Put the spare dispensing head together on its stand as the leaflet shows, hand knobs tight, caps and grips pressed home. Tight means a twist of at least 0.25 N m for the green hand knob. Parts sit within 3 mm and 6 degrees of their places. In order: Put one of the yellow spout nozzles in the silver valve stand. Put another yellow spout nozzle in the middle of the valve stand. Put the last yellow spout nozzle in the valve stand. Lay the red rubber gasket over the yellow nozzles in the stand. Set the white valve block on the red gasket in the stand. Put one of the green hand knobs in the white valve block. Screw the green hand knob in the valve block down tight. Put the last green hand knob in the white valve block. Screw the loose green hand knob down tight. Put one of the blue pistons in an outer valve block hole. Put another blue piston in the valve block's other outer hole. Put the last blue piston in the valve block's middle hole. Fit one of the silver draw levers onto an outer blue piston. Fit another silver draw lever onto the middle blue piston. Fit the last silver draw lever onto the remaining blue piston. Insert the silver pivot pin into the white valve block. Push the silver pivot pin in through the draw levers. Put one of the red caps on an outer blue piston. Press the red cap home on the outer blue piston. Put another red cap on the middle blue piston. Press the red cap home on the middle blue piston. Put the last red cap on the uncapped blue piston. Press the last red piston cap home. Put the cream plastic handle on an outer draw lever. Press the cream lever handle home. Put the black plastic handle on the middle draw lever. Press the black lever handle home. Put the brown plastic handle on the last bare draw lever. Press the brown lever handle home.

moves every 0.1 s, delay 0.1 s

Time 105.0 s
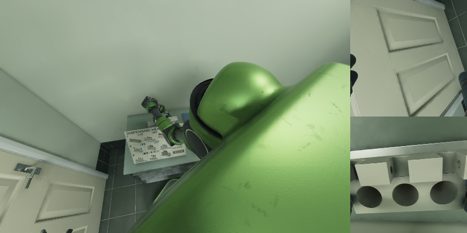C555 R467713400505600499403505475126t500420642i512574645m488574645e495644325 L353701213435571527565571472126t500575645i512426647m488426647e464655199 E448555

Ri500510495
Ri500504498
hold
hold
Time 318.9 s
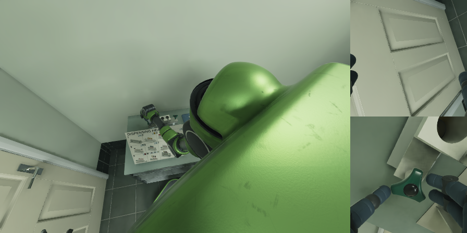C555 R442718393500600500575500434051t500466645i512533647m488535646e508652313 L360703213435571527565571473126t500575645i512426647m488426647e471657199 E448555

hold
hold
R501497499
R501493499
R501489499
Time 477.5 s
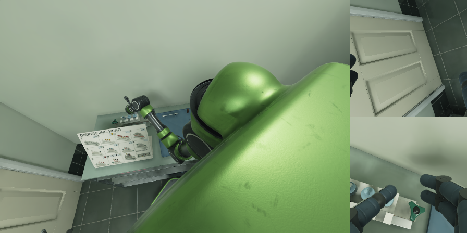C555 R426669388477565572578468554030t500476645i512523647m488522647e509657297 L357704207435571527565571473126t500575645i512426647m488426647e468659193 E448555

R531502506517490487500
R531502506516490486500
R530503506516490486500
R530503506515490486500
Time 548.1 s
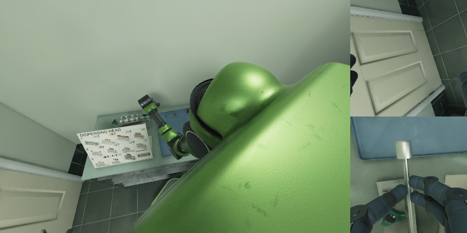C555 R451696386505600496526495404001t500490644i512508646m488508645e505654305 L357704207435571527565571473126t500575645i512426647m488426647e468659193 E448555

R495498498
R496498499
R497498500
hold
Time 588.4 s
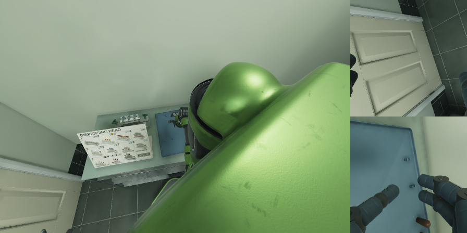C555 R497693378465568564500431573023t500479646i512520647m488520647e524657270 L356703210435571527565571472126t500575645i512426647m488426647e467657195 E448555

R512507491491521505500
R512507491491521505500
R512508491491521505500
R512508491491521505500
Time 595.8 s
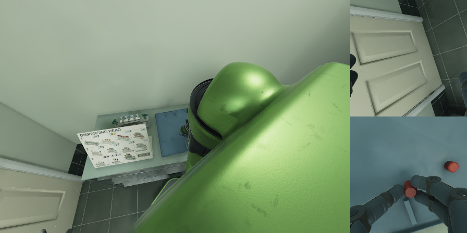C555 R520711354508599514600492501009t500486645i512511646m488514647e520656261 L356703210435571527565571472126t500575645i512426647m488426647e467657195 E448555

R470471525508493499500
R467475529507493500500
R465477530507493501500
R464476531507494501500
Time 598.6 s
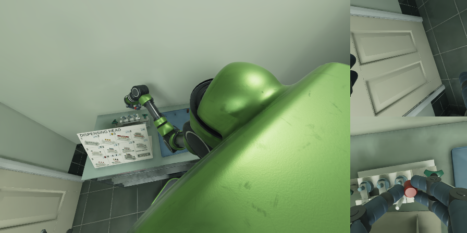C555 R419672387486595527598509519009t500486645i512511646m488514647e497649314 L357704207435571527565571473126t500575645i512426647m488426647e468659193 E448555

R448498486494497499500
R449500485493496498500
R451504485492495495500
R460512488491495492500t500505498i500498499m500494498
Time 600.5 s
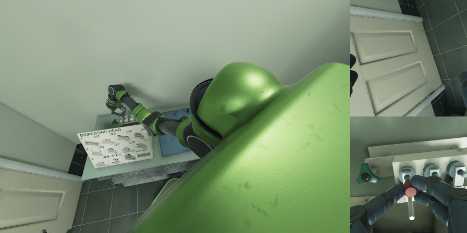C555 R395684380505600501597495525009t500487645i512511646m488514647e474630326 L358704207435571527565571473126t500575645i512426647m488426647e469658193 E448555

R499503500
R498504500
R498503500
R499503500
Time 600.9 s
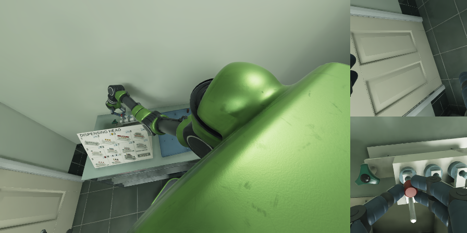C555 R394685381506600501597494525009t500487645i512511646m488514647e473629327 L357704207435571527565571473126t500575645i512426647m488426647e469658193 E448555

hold
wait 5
R502499499
R502500499
R502501499
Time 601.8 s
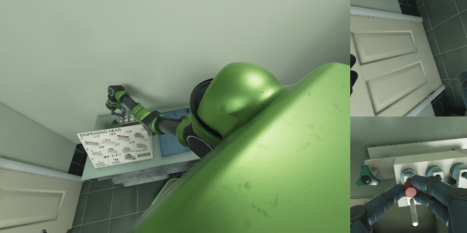C555 R394686381506600501597494525009t500487645i512511646m488514647e473629327 L358704207435571527565571473126t500575645i512426647m488426647e469658193 E448555

R502502499
R502503499
R501503499
R500503499
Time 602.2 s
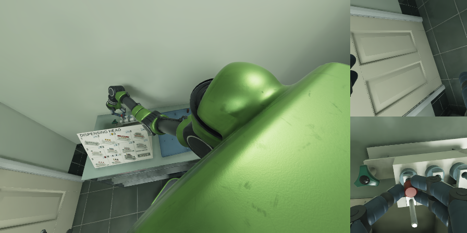C555 R395687381506600501597494525009t500487645i512511646m488514647e473630327 L358704207435571527565571473126t500575645i512426647m488426647e469658193 E448555

hold
hold
hold
R501499499
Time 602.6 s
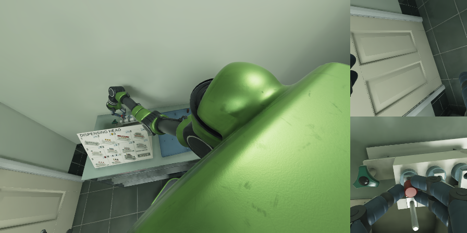C555 R394687381506600501597494525009t500487645i512511646m488514647e473629327 L358704207435571527565571473126t500575645i512426647m488426647e469658193 E448555

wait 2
R501500499
hold
R501502499
R501503499
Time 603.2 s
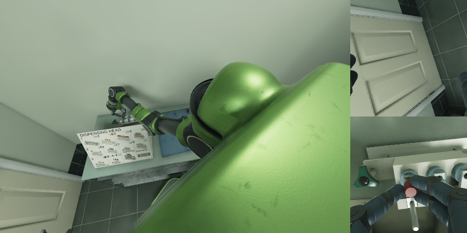C555 R394688381506600501597494525009t500487645i512511646m488514647e473629327 L358704207435571527565571473126t500575645i512426647m488426647e469658193 E448555

R501503499
R501502500
hold
hold
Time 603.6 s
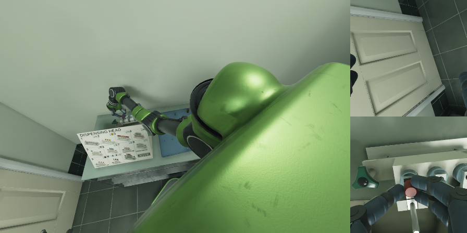C555 R394689381506600501597494525009t500487645i512511646m488514647e473629327 L358704207435571527565571473126t500575645i512426647m488426647e469658193 E448555

hold
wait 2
Rt500502499m500498499
Rt500501500i500499500m500499500
Rt500498500i500502500m500501500
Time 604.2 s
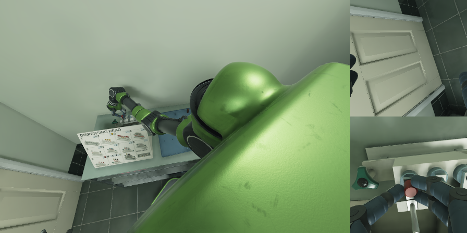C555 R394689381506600501597494525009t500486645i512511646m488514647e473629327 L358704207435571527565571473126t500575645i512426647m488426647e469658193 E448555

Rt500497500i500503500m500503500
Rt500496500i500505500m500504500
hold
Rt500497500i500503500
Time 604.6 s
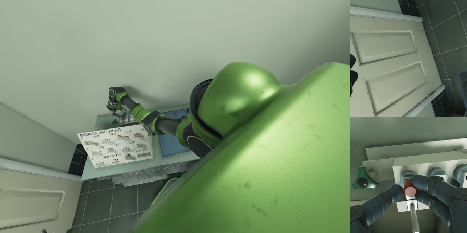C555 R394689381506600501597494525016t500483646i512515646m488517647e473629327 L358704207435571527565571473126t500575645i512426647m488426647e469658193 E448555

Ri500502500
hold
hold
Ri500501500
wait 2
R501498499
R501496499
R501493499
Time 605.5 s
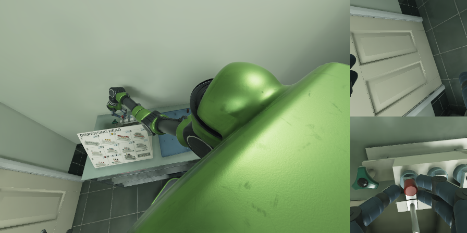C555 R394689381506600501597494525020t500481646i512518646m488518647e473629327 L358704207435571527565571473126t500575645i512426647m488426647e469658193 E448555

R501491499
R502490499
R503491500t500504500i500497500m500495499
R505494500t500505500i500496500m500494499
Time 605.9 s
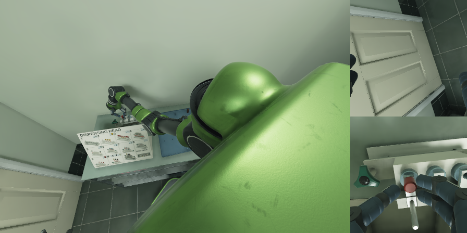C555 R394686381506600501597494525020t500481646i512518646m488518647e473630327 L358704207435571527565571473126t500575645i512426647m488426647e469658193 E448555

R506496502t500505500
R507497502t500501500i500499500m500499500
R508498503t500504499i500498500m500498500
R507498502t500501500i500498500
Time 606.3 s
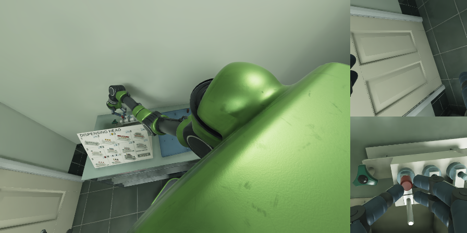C555 R396685381506600501597494525011t500485646i512514646m488513646e474630327 L358704207435571527565571473126t500575645i512426647m488426647e469658193 E448555

R506499501t500503499i500499500
R504499500t500500501i500498500
hold
Rt500499500
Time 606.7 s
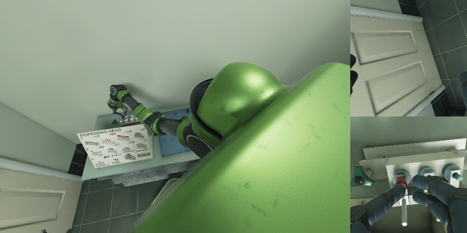C555 R397685382506600501597494525008t500487645i512513646m488512646e475631327 L358704207435571527565571473126t500575645i512426647m488426647e469658193 E448555

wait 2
R502500499
R503501498
R502502498
R502503498
R501504499
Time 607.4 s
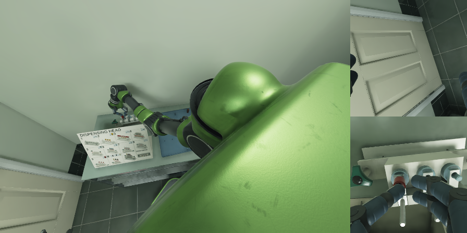C555 R398686382506600501597494525008t500487645i512512646m488512646e475631327 L358704207435571527565571473126t500575645i512426647m488426647e469658193 E448555

R501505499
R502506500
R502507500t500499501
R503508500
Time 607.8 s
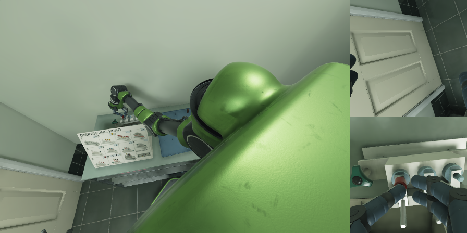C555 R398686382505600501597494525006t500489644i512512646m488512646e475631327 L357704207435571527565571473126t500575645i512426647m488426647e468658194 E448555

R503508500t500497502
R503508500
Rt500495503
hold
Rt500494503
Rt500493504
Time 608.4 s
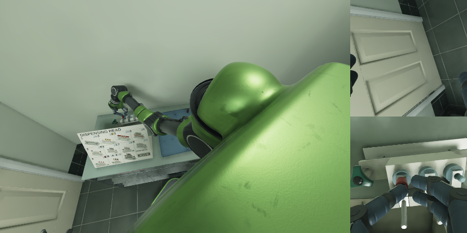C555 R397686382505600501597495525005t500489644i512512646m488512646e475631328 L357704208435571527565571473126t500575645i512426647m488426647e468659194 E448555

hold
Rt500492504
hold
Rt500492503
Rt500491503
R503508500t500491503
R503506500t500491504
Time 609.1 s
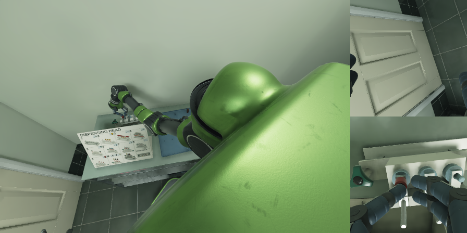C555 R397685385505600501597495525006t500488645i512512646m488512646e475630329 L356703210435571528565571473126t500575645i512426647m488426647e467657196 E448555

R502504499t500491504
R502502499
R502501499
R502499500
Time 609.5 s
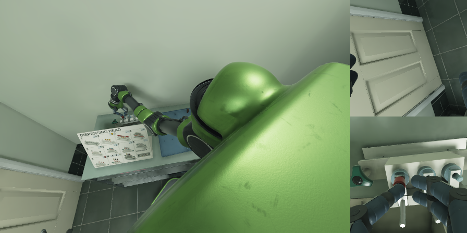C555 R398684384505600501597495525008t500486646i512512646m488512646e475630329 L356703210435571527565571472126t500575645i512426647m488426647e467657196 E448555

R502498500500500499500
hold
R501498499t500495500
Rt500497500
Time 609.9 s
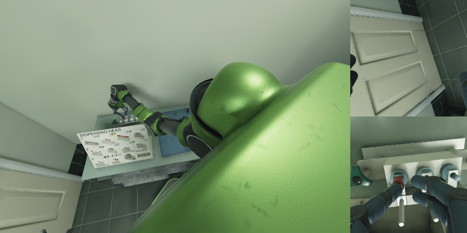C555 R398685382506600501597494525012t500482648i512512646m488512646e475631327 L357704207435571527565571473126t500575645i512426647m488426647e468658193 E448555

Rt500499499
Rt500501499
Rt500504498
Rt500505498
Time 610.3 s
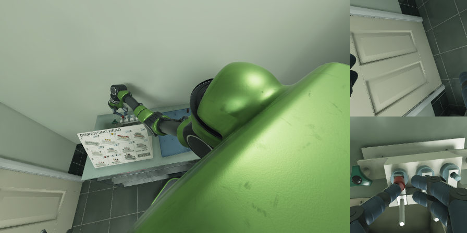C555 R398685382506600501597494525012t500482647i512512646m488512646e475631327 L358704207435571527565571473126t500575645i512426647m488426647e469658193 E448555

hold
hold
R500498499t500495500i500507500m500507500
R498497498
R495497497
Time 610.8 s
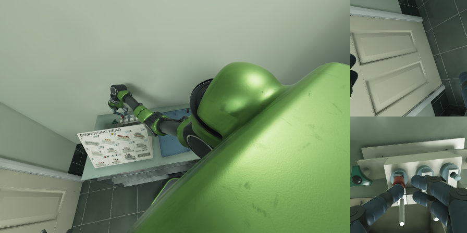C555 R398685382506600501597494525013t500484645i512514646m488514646e475631327 L358704207435571527565571473126t500575645i512426647m488426647e469658193 E448555

R493498497
R492500497t500499500
R492502497
R494504498
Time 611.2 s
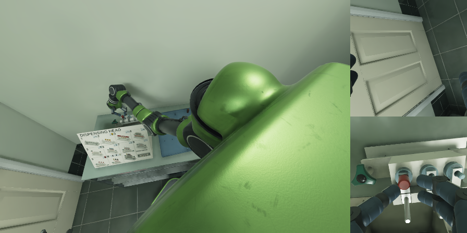C555 R396685381506600501597494525021t500480645i512519646m488519646e473630327 L357704207435571527565571473126t500575645i512426647m488426647e469658193 E448555

R497507498
R500510499
R501512498
R502511499
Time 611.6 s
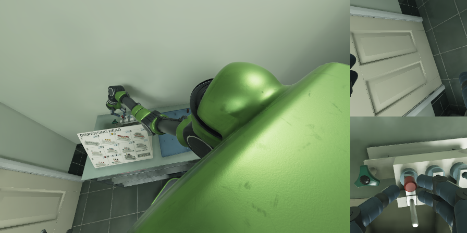C555 R394687381506600501597494525021t500480645i512519646m488519646e473629327 L358704207435571527565571473126t500575645i512426647m488426647e469658193 E448555

R501509499
hold
hold
hold
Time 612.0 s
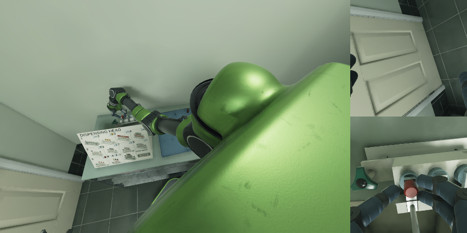C555 R394690381506600501597494525021t500480645i512519646m488519646e473629327 L358704207435571527565571473126t500575645i512426647m488426647e469658193 E448555

Rt500504500i500497500m500496500
Rt500505500i500496500
Rt500505500i500496500m500496500
Rt500505500i500496500m500496500
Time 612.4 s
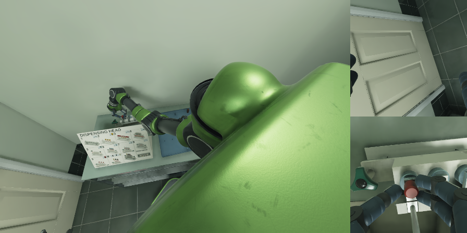C555 R394690381506600501597494525014t500484645i512516646m488515646e473629327 L358704207435571527565571473126t500575645i512426647m488426647e469658193 E448555

Rt500504500i500496500m500496500
Rt500501500i500501500m500500501
Rt500503498i500499499m500498499
Rt500506497i500496498m500496498
hold
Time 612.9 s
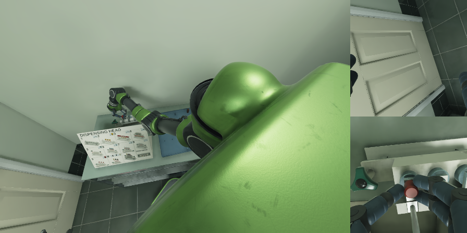C555 R394690381506600501597494525010t500487645i512514646m488514647e473629327 L358704207435571527565571473126t500575645i512426647m488426647e469659193 E448555

Rm500495498
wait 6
R501498499
R501497499
R501496499
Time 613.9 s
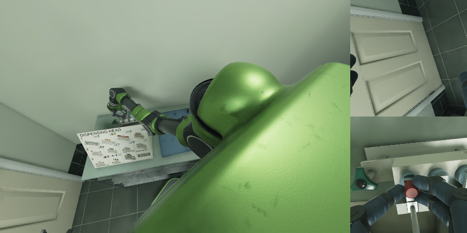C555 R394690380506600501597494525009t500487645i512513646m488513646e473629327 L358704207435571527565571473126t500575645i512426647m488426647e469658193 E448555

R501496499
hold
R501497500
hold
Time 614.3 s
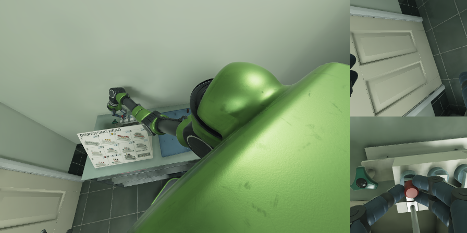C555 R394690380506600501597494525009t500487645i512513646m488513646e473629327 L358704207435571527565571473126t500575645i512426647m488426647e469658193 E448555

hold
hold
hold
hold
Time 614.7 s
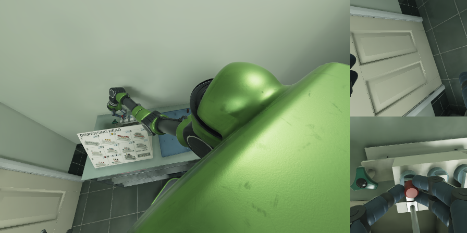C555 R394690381506600501597494525009t500487645i512513646m488514646e473629327 L358704207435571527565571473126t500575645i512426647m488426647e469658193 E448555

R501499499
hold
R501500499
hold
R502500499
hold
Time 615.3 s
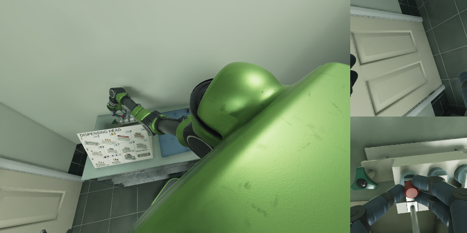C555 R394690381506600501597494525009t500487645i512513646m488513646e473629327 L358704207435571527565571473126t500575645i512426647m488426647e469658193 E448555

hold
hold
Rt500503499i500497499
Rt500501500i500499500m500499500
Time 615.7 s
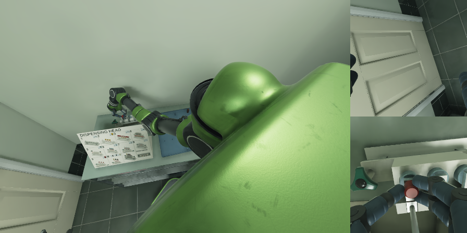C555 R395690381506600501597494525009t500487645i512513646m488513646e473629327 L358704207435571527565571473126t500575645i512426647m488426647e469658193 E448555

Rt500499500i500501500m500501500
Rt500498500i500502500m500502500
Rt500497500i500504500m500504500
hold
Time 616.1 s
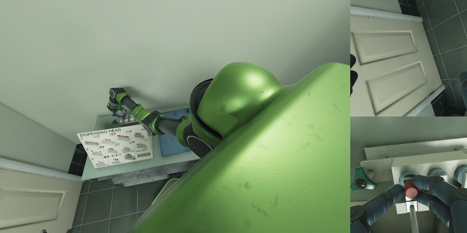C555 R395690380506600501597494525012t500485645i512515646m488515646e473629327 L358704207435571527565571473126t500575645i512426647m488426647e469658193 E448555

Rt500497500
Rt500497500
hold
Rt500498500
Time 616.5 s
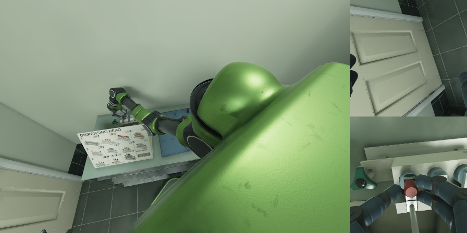C555 R395690381506600501597494525019t500481645i512518646m488518647e473629327 L358704207435571527565571473126t500575645i512426647m488426647e469658193 E448555

Ri500501500
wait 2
R500498500501500501500
R500495499502500502500
R500490499505500505500
R501483498507500508500t500498500i500502500m500502500
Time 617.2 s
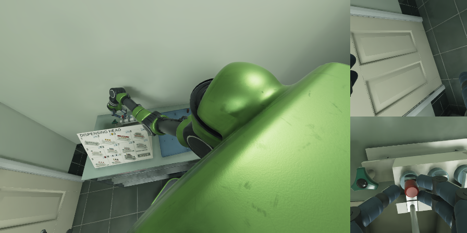C555 R394689381504600503597495525020t500481645i512518646m488518647e474631326 L358704207435571527565571473126t500575645i512426647m488426647e469658193 E448555

R503471498511500512500
R507461498513500515500m500502500
R517456501514501515500
R529457504514501514500
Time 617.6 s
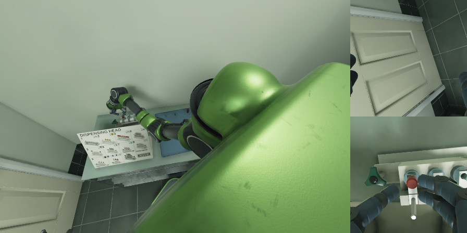C555 R396678381489598516597506525024t500479645i512520646m488520647e482640319 L358704207435571527565571473126t500575645i512426647m488426647e469658193 E448555

R541469507512502509500
R550482511510503505500
R555493514507503502500
R558499516506503500500
